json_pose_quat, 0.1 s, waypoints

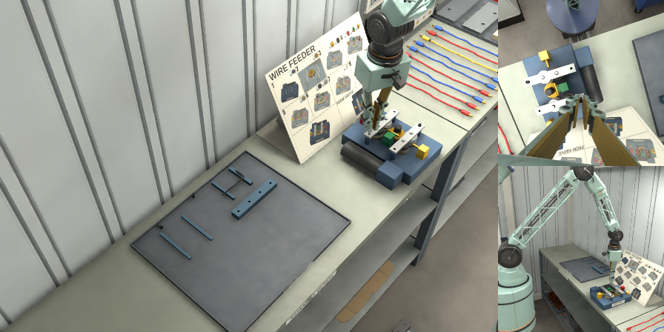R 700 -151 912, 0 1 -100, 44 90 1, 8. Base. Camera 122 929 2099, 46 -46 -76, -73 -69 -3
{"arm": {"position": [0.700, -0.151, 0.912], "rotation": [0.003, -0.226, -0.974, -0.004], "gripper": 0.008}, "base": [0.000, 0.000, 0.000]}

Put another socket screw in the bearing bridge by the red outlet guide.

{"arm": {"position": [0.700, -0.151, 0.909], "rotation": [0.003, -0.227, -0.974, 0.000], "gripper": 0.000}, "base": [-0.001, 0.000, 0.000]}
